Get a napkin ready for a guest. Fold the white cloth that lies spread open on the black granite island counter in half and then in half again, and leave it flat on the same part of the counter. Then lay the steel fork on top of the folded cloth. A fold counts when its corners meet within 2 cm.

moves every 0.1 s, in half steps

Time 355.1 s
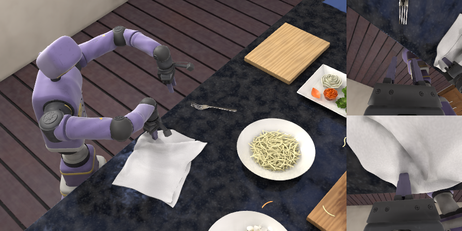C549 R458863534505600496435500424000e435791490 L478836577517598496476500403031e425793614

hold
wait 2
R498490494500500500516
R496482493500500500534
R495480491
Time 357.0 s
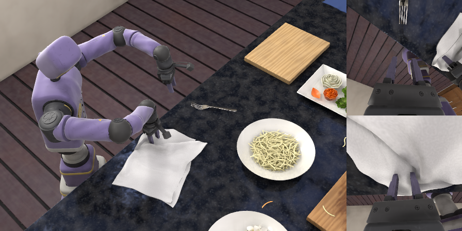C549 R458863532506600496435501424025e435791487 L478836577517598496476500403031e425793614

R499504498500500500490
R497504500500500500490
R497504500500500500492
hold
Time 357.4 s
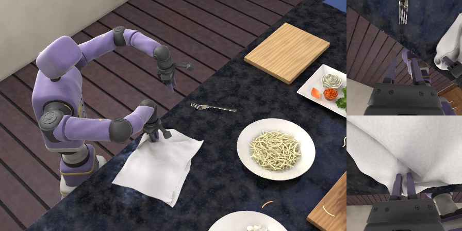C549 R458863532506600496435501424011e435791488 L478836577517598496476500403031e425793614

hold
R497504500500500500495
R497504500500500500495
R498504501 L497498500
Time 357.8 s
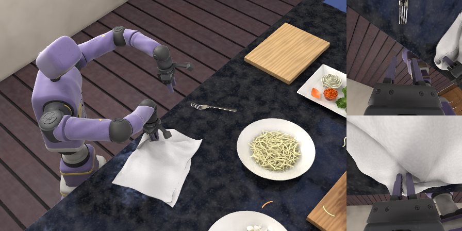C549 R458863532506600496435501424009e435791488 L478836577517598496476500403031e425793614

hold
hold
R497502500
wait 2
R496492498
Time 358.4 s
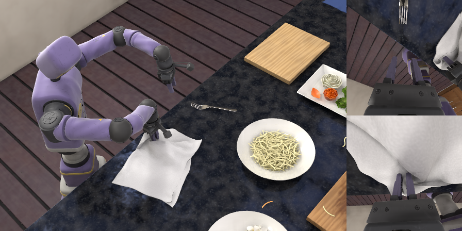C549 R459863532506600496435500424009e435791488 L478836577517598496476500403031e425793614

R493480498498500501500
R490470498
R485462497500500500495
R481462495
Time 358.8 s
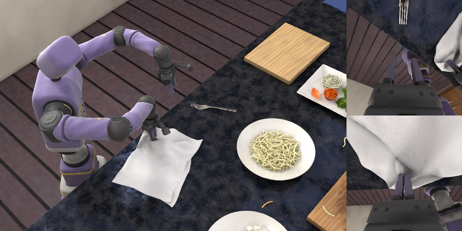C549 R457857532505600495435500424003e434787487 L478836578517598496476500403031e425793614

R481466492500498500500
R484470493
R486476493
R491488495498498501500
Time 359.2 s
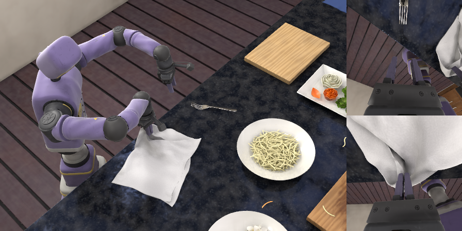C549 R454850531506600495436500423002e432783484 L478836577517598496476500403031e425793614

hold
hold
hold
hold
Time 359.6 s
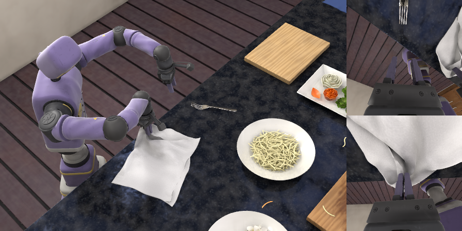C549 R454850531505600495436499423002e432783484 L478836577517598496476500403031e425793614

R488486489e495488494
R478472477500498500500
R472466466500496500500
R470466460500494500500
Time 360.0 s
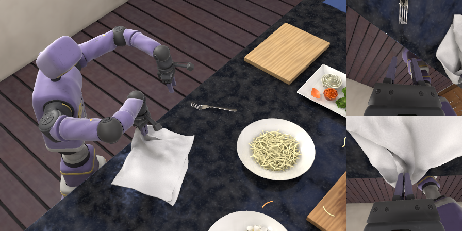C549 R449844525506600495438500422002e429779479 L478836578517598496476500403031e425793614

R467474454503494500500
R466480450504494499500
R468484449505494496500
R471490449506494495500
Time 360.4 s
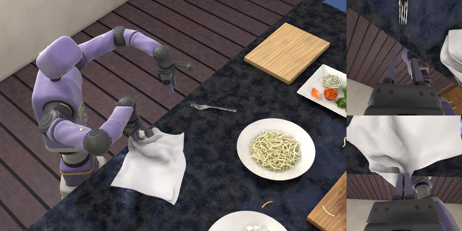C549 R443840515509600500442505419002e421778466 L478836577517598496476500403031e425793614

R474498446511492494500
R474506446512492493500
R476512452514494491500
R480516460514496491500
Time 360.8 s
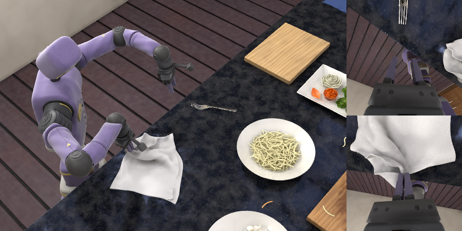C549 R438842504515598511447517417002e407784451 L478836577517598496476500403031e425793614

R483518467511496491500
R487516475509496492500
R491510486
R497502497502500499500
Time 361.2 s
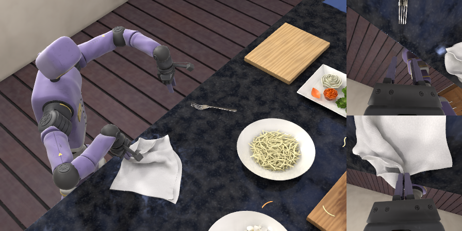C549 R436845499518597516449524417002e397791444 L478835577517598496476500403031e425793614

hold
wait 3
R497498503
hold
R497498503
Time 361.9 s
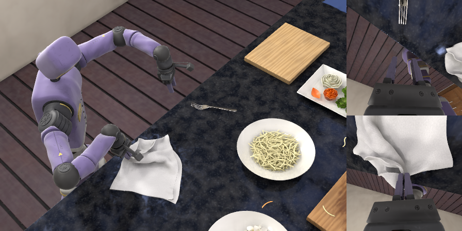C549 R436845499519597517449524417002e397791444 L478836577517598496476500403031e425793614

hold
hold
hold
R494504492503496497500
R488510482507490496500
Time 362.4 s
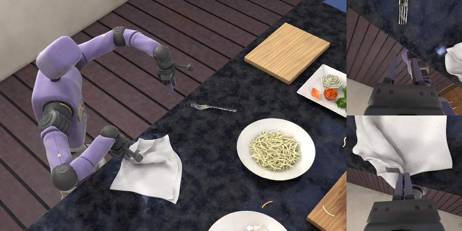C549 R435845498519596519451526417002e395792444 L478836577517598496476500403031e425793614

R484516474511486494500
R483518470512486493500
R483520470512488493500
R484522472512488493500
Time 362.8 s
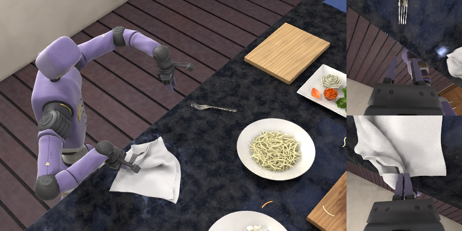C549 R432850491522593530462537415002e380800441 L478835577517598496476500403031e425793614

R486522473513488494500
R485520476512490495500
R485520479510492497500
R488518482510492497500
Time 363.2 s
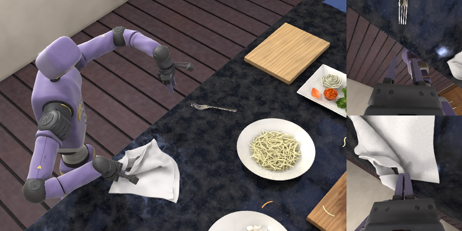C549 R429855486522589541469546417002e369805441 L478836577517598496476500403031e425793613

R491514486507494496500e484498500
R492510491506496498500e494494499
R493506495e502494499
R497500500502500499500
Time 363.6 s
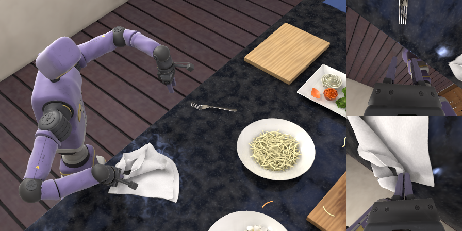C549 R428857483522587545472550418002e366805442 L478836577517598496476500403031e425793613

hold
hold
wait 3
R498498504
hold
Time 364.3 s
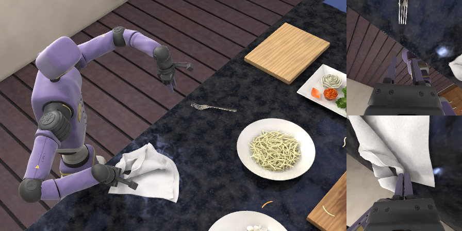C549 R428857484523586545472550418002e366805442 L478836577517598496476500403031e425793613

hold
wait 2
R495500494500494500500
R493502485500488500500
R493500482500488500500
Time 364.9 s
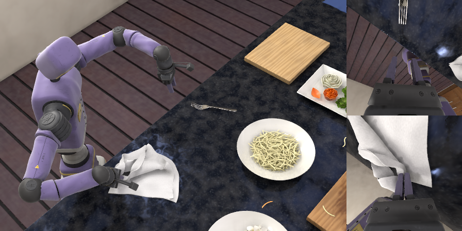C549 R428857482521586546476550417002e366805442 L478836577517598496476500403031e425793613

R493500485500492500514
R494498489499496498500
R496496493497498500526
R497494490
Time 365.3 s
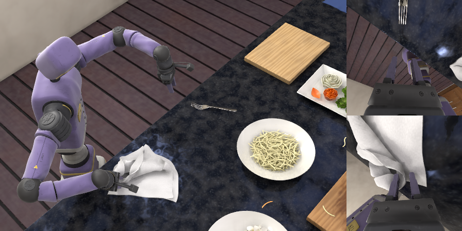C549 R427857479519587546480550416028e365805442 L478836577517598496476500403031e425793613

R494490484500500500504
R492486478
R491480474
R491470471
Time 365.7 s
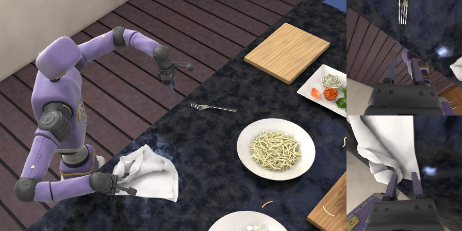C549 R426854474519586547480550416032e362805443 L478836577517598496476500403031e425793613

R490460472
R490446482e494506502
R495438491498500501504
R512438498491498502500
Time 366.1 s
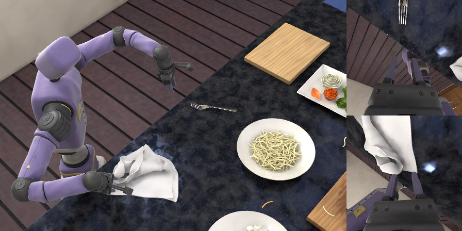C549 R425843469519587546479549416033e359806444 L478835577517598496476500403031e425793613

R527446504484496503500
R540464508478494505500
R547482510474494506500
R547492513473496504500
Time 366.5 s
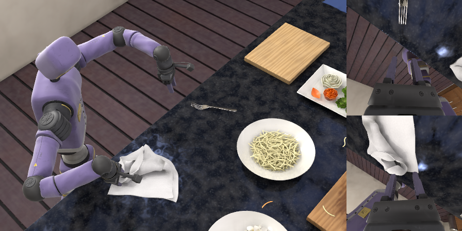C549 R433835469514594532481535408036e373801441 L478836577517598496476500403031e425793613

R541496512474496503500
R535496510478496502503
R528498508484496503500
R514498507491498502500
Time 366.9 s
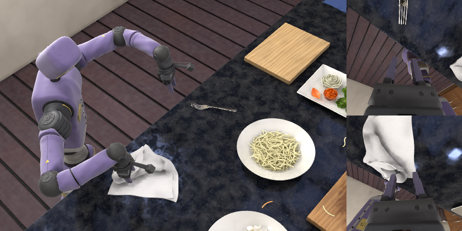C549 R442835471510598517484519403036e386796441 L478836577517598496476500403031e425793614

hold
R497498503499500498503
R498498501499500498496
R498498501
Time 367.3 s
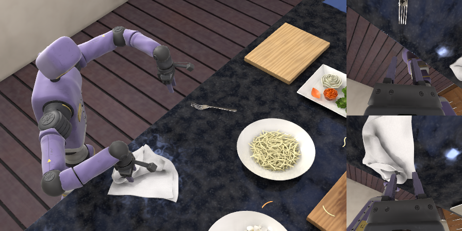C549 R442835472510598515483517403034e387796441 L478835577517598496476500403031e425793614

hold
hold
R512496524497492500500
R528492547493482501503
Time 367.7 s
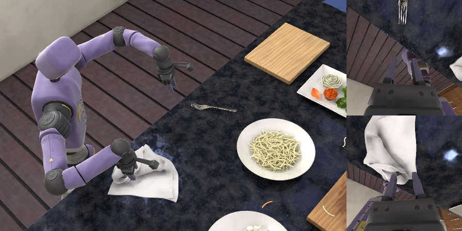C549 R445834475509599514488515402034e389795442 L478835577517598496476500403031e425793614

R538492565490476500500
R537494576490474500504e582470536
R523496582490470500500
R510498585490470498500
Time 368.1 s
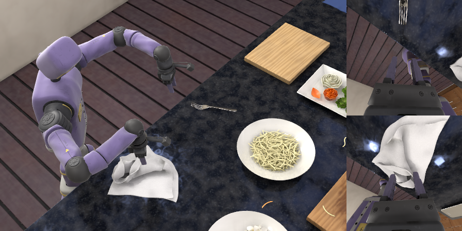C549 R452833491506600507509507401039e406789449 L478836577517598496476500403031e425793614

R500506588492470496500
R495514588493470498500
R493522586493472498500
R494530580495474497505
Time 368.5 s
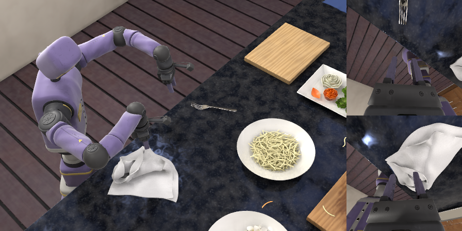C549 R452837510506600502531500405039e419787460 L478836577517598496476500403031e425793614

R491536564499476498500
R488540549500480500500
R487538531500486500497
R487532519502490499500
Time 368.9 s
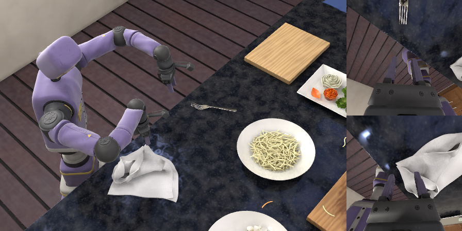C549 R450846520506600502543499410041e426790467 L478836577517598496476500403031e425793614

R491518508e505506506
R496506501e504498507
hold
hold
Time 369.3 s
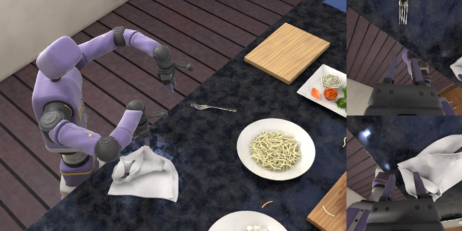C549 R450848521507600503544499410041e426790468 L478836577517598496476500403031e425793614

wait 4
R497500497
hold
hold
hold
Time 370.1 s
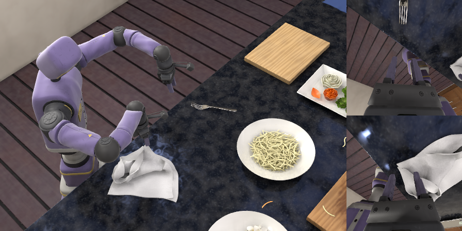C549 R450848520507600503544500410041e426791468 L478836577517598496476500403031e425793614

R504522499498490501495
R512544498496482501493
R509552498496486501500
R503552500497492500500
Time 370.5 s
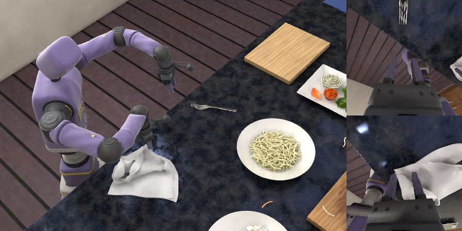C549 R452856520505600501552498415034e428795470 L478836577517598496476500403031e425793614

R498542501
R497530500
R497516500
hold
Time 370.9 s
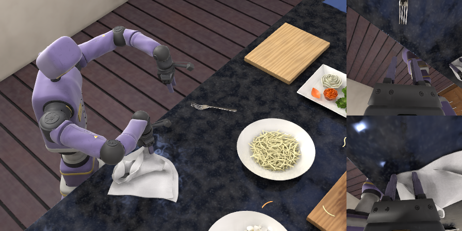C549 R452863520506600501553498416033e429798471 L478835577517598496476500403031e425793614

R497504500500500500494
hold
hold
hold
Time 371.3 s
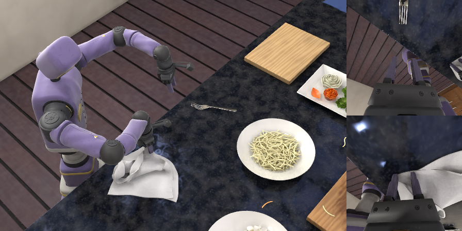C549 R452863520505600501554498416028e429798471 L478836577517598496476500403031e425793614

R499504496499500498490
R501504494499500498490
R501504492500500500492
R501504492
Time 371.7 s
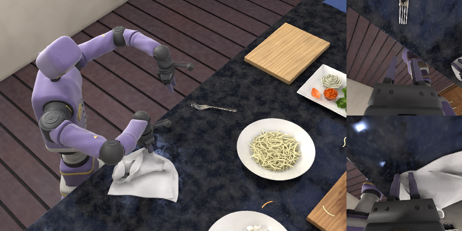C549 R453863520505600501554498416019e428798470 L478836578517598496476500403031e425793614

R501504492500500500491
R501504492499500498494
R501504492499500498495
R501504492
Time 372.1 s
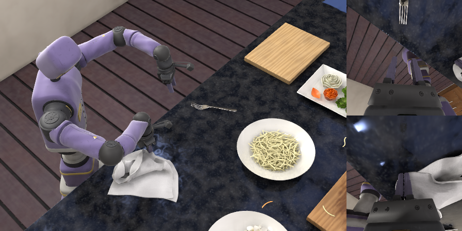C549 R453863519506600501554497416000e428798470 L478836578517598496476500403031e425793614

R502504493
hold
hold
R497504497
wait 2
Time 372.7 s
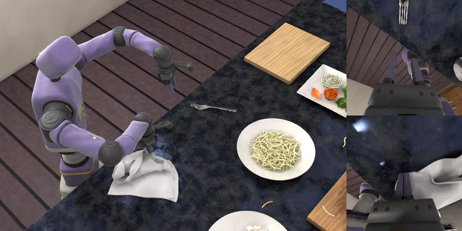C549 R454863518506600500554497416000e428798469 L478836578517598496476500403031e425793614

R497494497503500500510
R496482498504500502534
R494466502
R494454505500500500538
